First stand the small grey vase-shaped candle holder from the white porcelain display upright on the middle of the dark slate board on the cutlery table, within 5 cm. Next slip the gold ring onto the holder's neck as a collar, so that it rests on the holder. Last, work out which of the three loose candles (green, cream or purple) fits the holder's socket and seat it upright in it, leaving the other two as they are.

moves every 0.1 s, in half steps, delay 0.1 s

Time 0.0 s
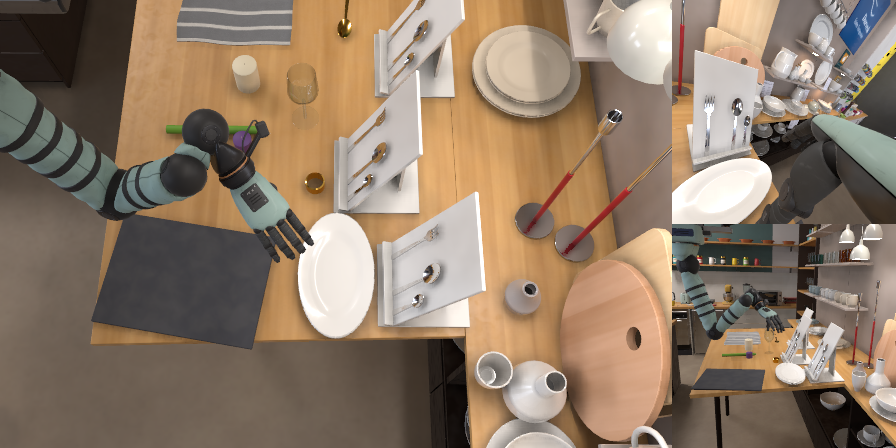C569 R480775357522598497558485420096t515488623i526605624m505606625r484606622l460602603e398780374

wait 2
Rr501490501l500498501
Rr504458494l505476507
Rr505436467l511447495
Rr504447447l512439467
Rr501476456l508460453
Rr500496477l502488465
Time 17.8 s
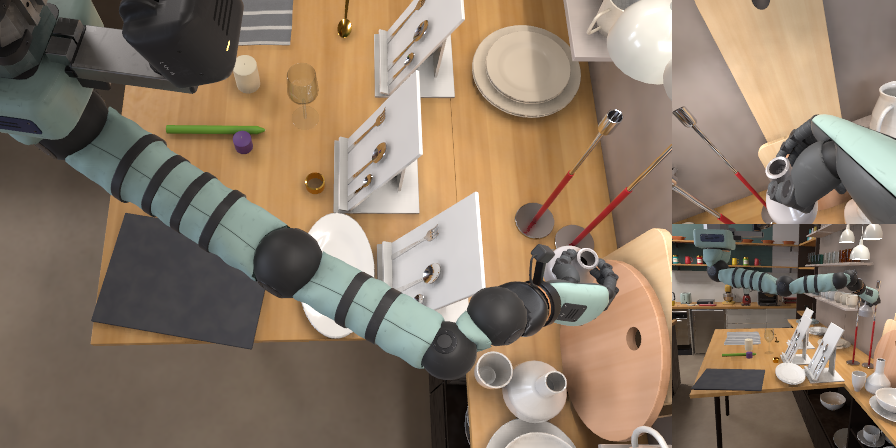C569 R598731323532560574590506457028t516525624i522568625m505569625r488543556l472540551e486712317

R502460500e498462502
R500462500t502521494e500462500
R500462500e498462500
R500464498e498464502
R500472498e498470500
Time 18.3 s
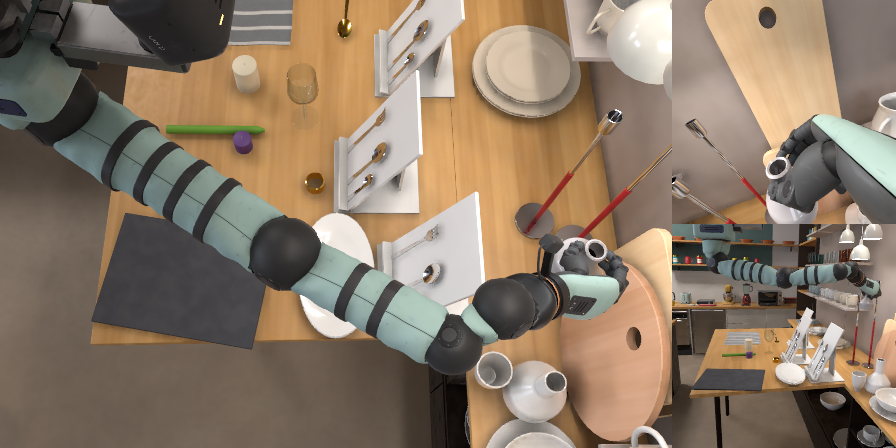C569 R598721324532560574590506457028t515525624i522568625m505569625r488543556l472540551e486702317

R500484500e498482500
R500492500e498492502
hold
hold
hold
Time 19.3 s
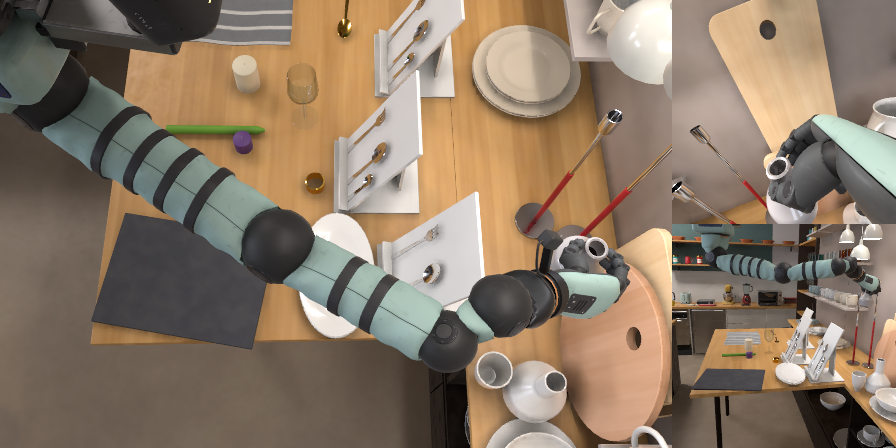C569 R595717322533560573589506455028t515525624i522568625m505569625r488543556l472540551e483698318

B478526466
B474530461
B471535455
B468539450
B466542446
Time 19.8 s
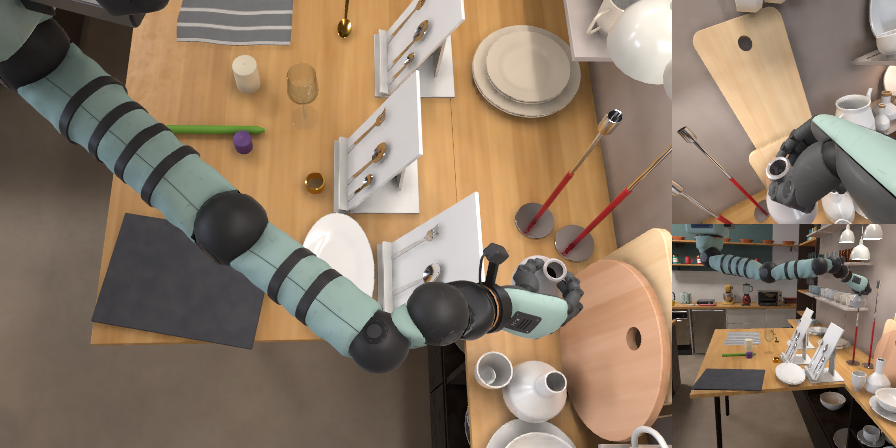C569 R578717314543560568582506443028t515525624i522568625m505569625r488543556l472540551e466698326

B464545442
B461549437
Rt505521494 B459551434
B458553432
B457554431
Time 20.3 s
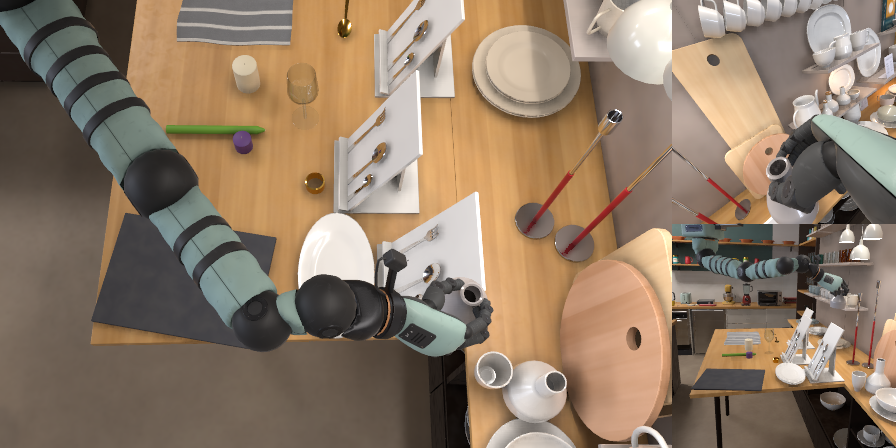C569 R546717305557560556566506426028t515525624i522568625m505569625r488543556l472540551e441698343

B456555429
B456556429
B456556429
B457555430
B457554431
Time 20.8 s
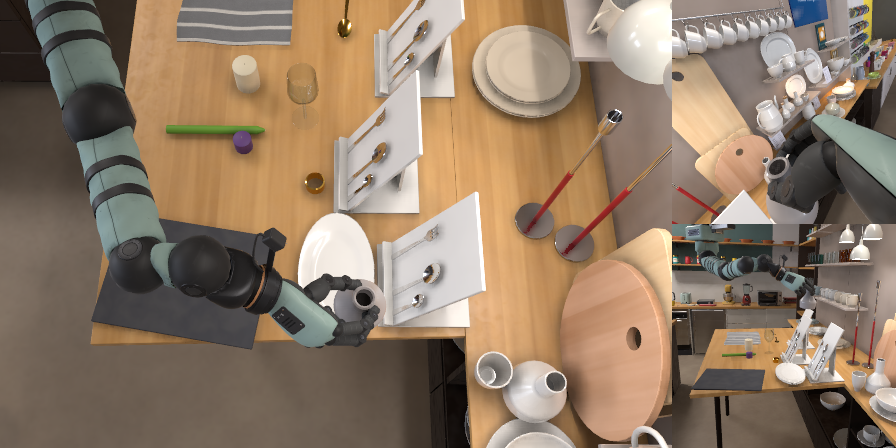C569 R508717306570560539544506410028t516525624i522568625m505568625r488543556l472540551e417698370

Rt502522494 B458552432
B460550435
B462548439
B464545443
B466541446
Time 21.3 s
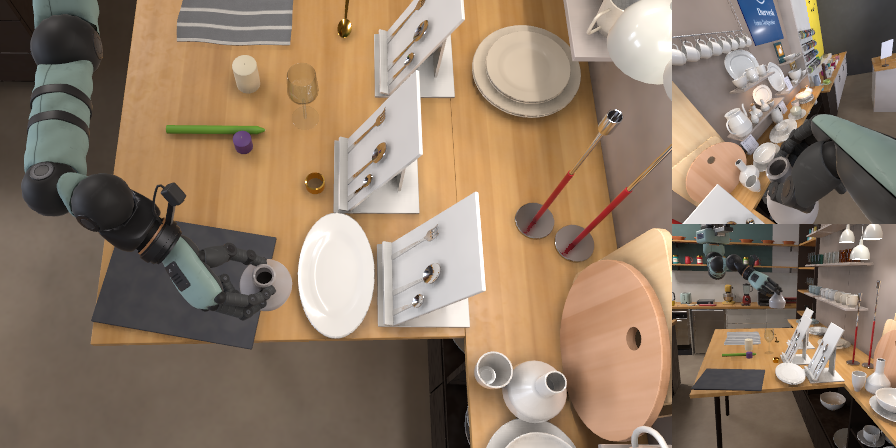C569 R474717315578560520520506402028t515525624i522568625m505568625r488543556l472540551e401698400

B469537451
B472533457
B476529463
B479524468
B483519474
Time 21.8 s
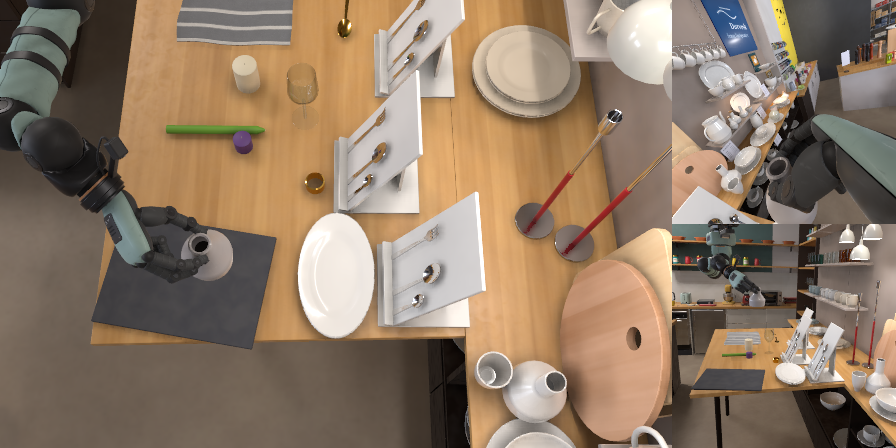C569 R451717326580560505502506400028t515525624i522568625m505568625r488543556l472540551e396698423

B487514480
B492510487
B496505494
hold
hold
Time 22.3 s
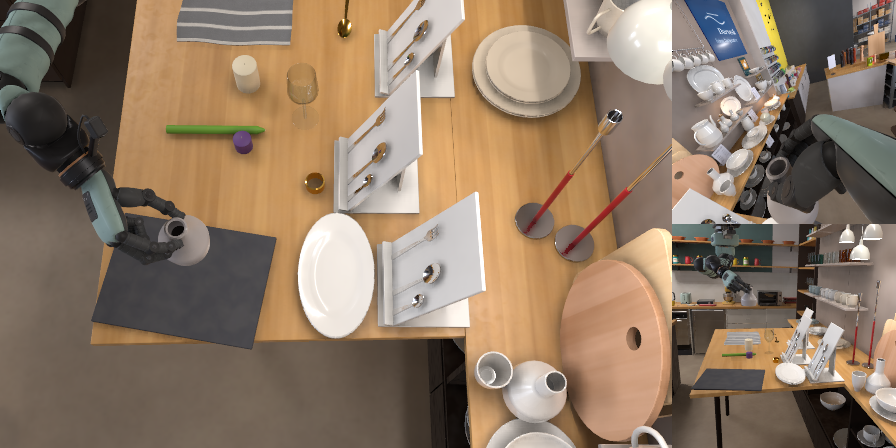C569 R444717332580560500495506400028t515525624i522568625m505568625r488543556l472540551e395698432

hold
hold
R493522502500502500500
R486548504499504497500
R478572507498506495500
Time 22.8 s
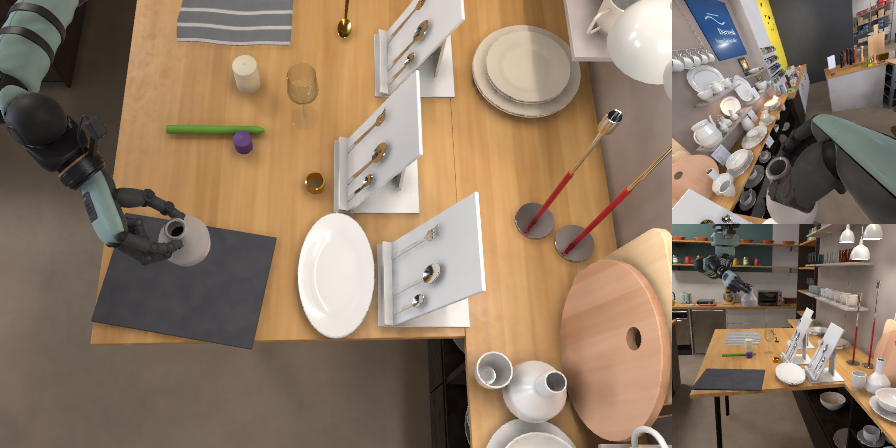C569 R443719332580560499495506400028t515525624i522568625m505569625r488543556l472540551e394700432

R476582508498510495500
R474594512498510495500
R476596513497512497500
R473596516497514497500
R474594518497514497500
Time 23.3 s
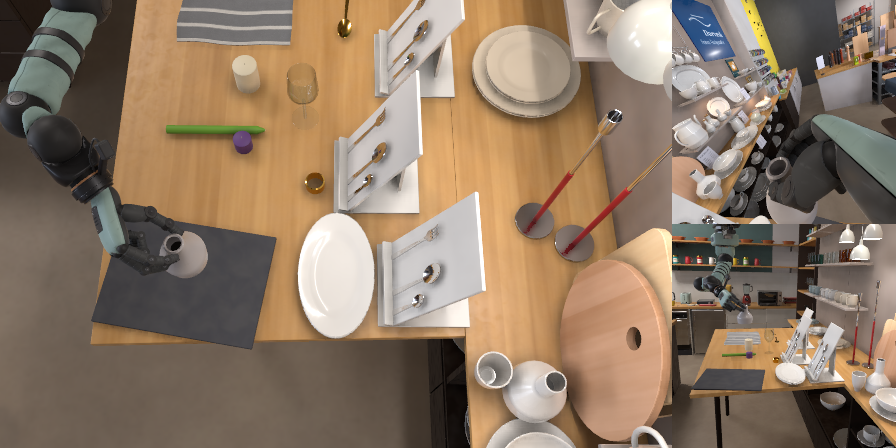C569 R437742334582557491486504401028t515525624i522568625m505569625r488543556l472540551e393723441

R472594520496516499500
R474594520496518499500
R474594525496518499500t505522494
R474592525497518501500
R475592529497520501500
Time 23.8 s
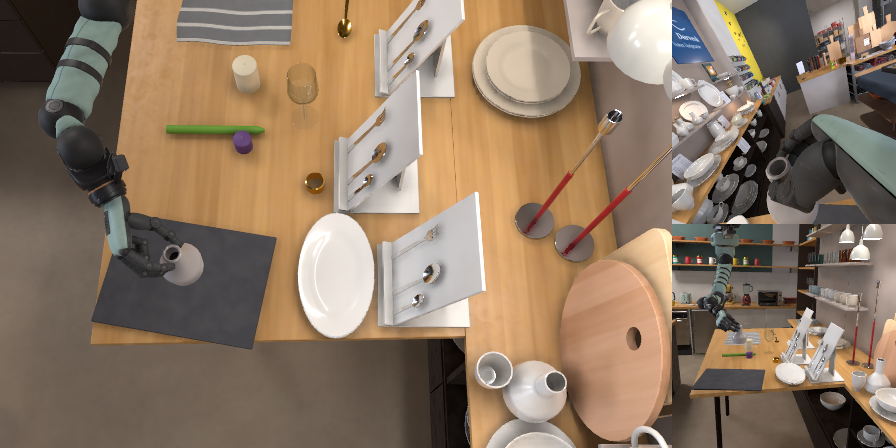C569 R429769339580555477471502404028t515525624i522568625m505568625r488543556l472540551e395745456

R477592530497522501500
R476592532497522501500
R474590531499522504500
R476588532501520504500
R479586529499516504500t502521494
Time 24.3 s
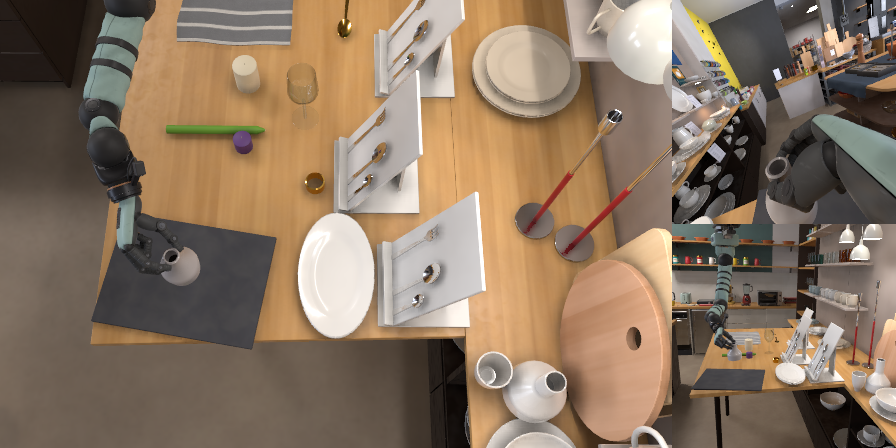C569 R422795347573556461453499412028t516525625i522568625m505568625r488543556l472540551e400759473

R485580518499510504500
R493572508
R498554499
R500542500
R500530500
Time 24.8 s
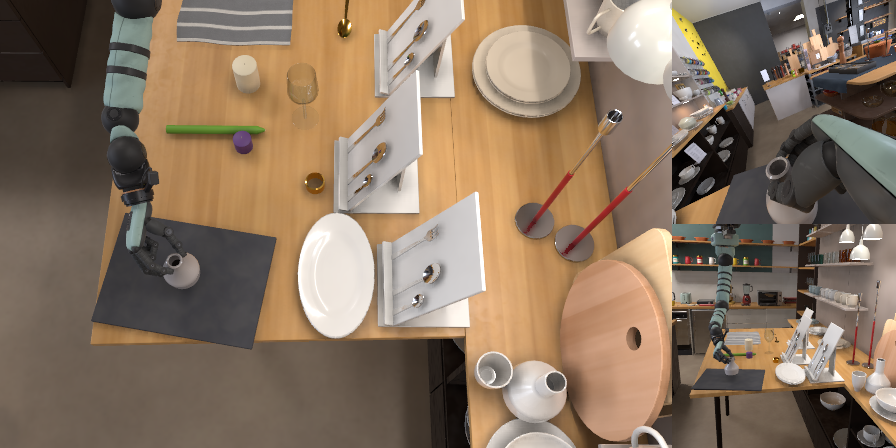C569 R419816352568557455446498416028t515525624i522568625m505568625r488543556l472540551e401761475

R500522500
R500512500
hold
hold
hold
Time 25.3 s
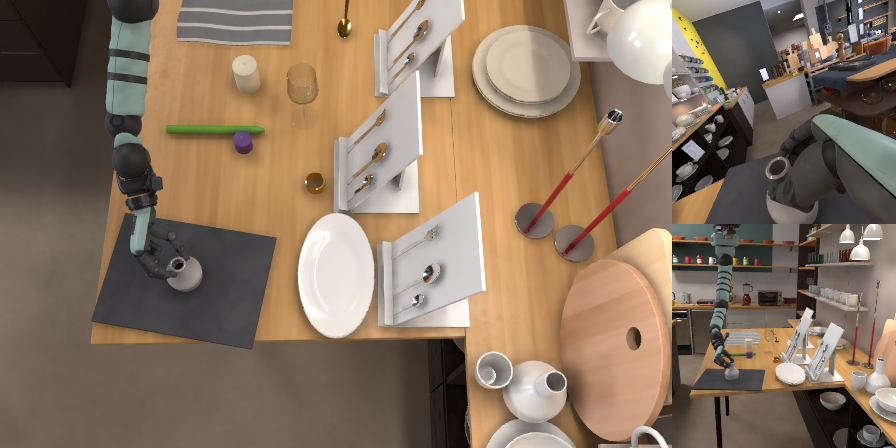C569 R419821352568557455446498416028t515525624i522568625m505568625r488543556l472540551e400759472

hold
R500504500
R500508500
R500510500
R498510499
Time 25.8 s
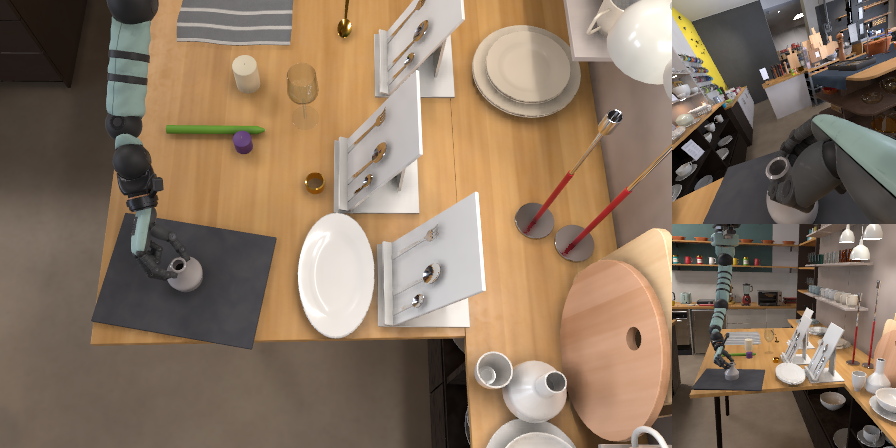C569 R419823352568557455446498416028t515525624i522568625m505568625r488543556l472540551e400758471

R500498500
hold
hold
hold
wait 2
R499500497t502519495i499489497m500493498
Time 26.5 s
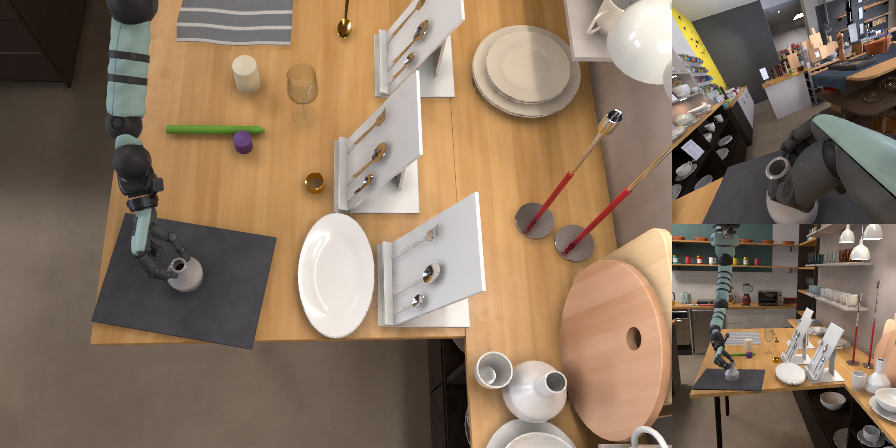C569 R419823352568557455446498416028t516525624i522568625m505568624r488543556l472540551e400758471

Rt501509498i500495499m500497499
Rt500499500i500501500m500501500
hold
Ri500501500m500501500
Rt500500499i500501500m500501500
Rt500499500i500502500m500502500
Rt500494500i500505500m500505500r500499502l500499501
Rt500490500i501508500m500509500r500499505l500499504
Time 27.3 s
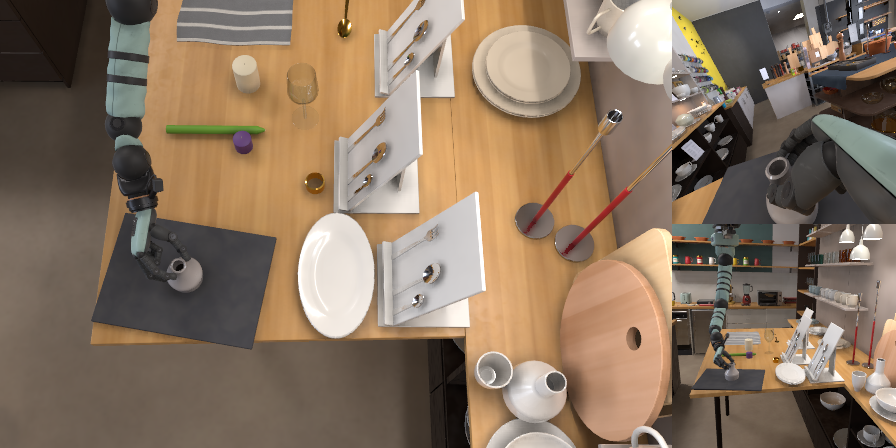C569 R419823352568557455446498416034t515522624i523571625m505571625r488543556l472540551e400758470

Rt500489500i501510500m500512501r500499505
Rt500490500i501511500m500512501r500499505l500499505
Rt500490500i501511500m500512500r500499505l500499504
Rt500492500i501509500r500499505l500499504
Rm500504500l500499503
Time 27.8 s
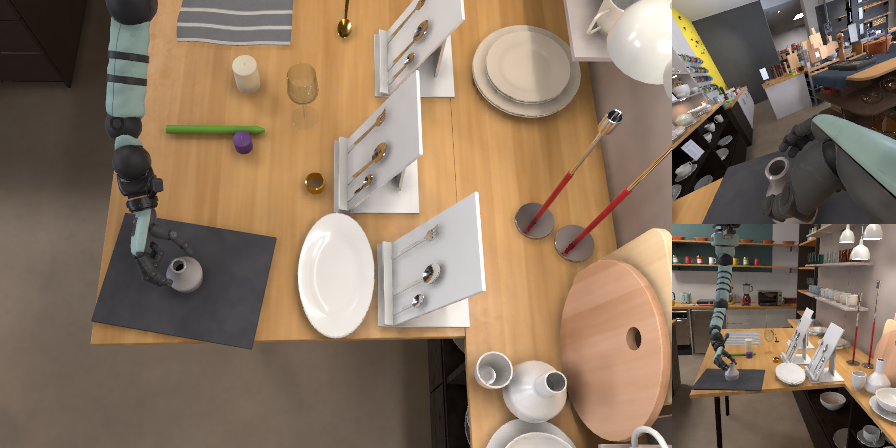C569 R419823352568557455446498416065t515507625i524586626m505588625r489541563l473539557e400758470

hold
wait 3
R500498500
R500486500
R500470500
R508452503501500503500
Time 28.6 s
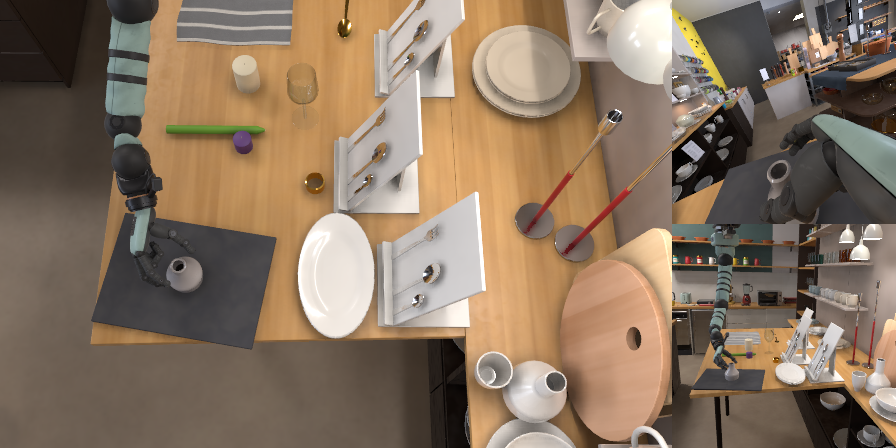C569 R419820351568557455446498416072t515503625i524590626m505590626r489540566l473538559e400758471

R516438508501498504500
R540454525499490508500
R566486541499482515500
R581510552500478519500
R582516557500478519500
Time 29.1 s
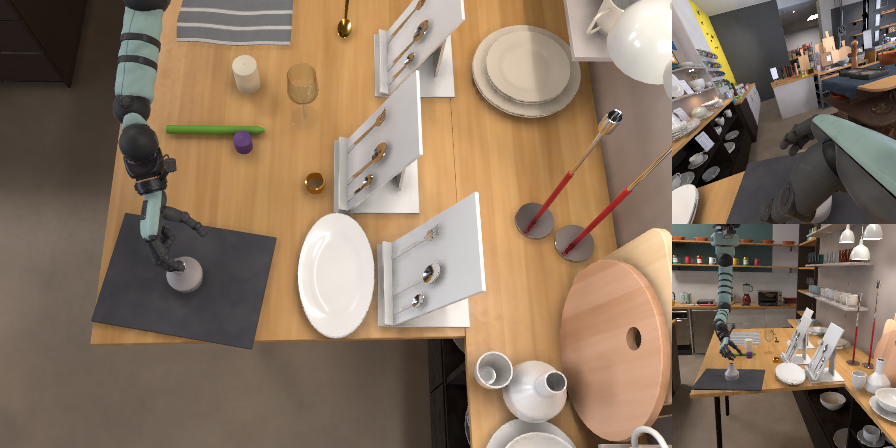C569 R430811358567564461455493411072t515503625i524590625m505590626r489540566l473538559e404765482

R579516558500478519500
R579516558499478521500
R579514558499476521500
R581514559500476519500
R580512556501476520500
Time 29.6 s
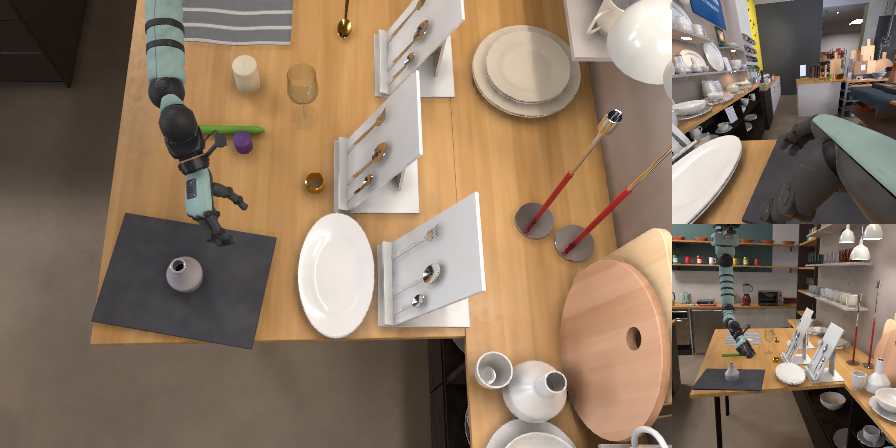C569 R452816375560576475477486404072t515503625i524590625m505590626r489540566l473538559e411770493

R581512559503476520500
R579510558503478520500
R580510560503476520500
R578510560503476520500
R575510558502478518500
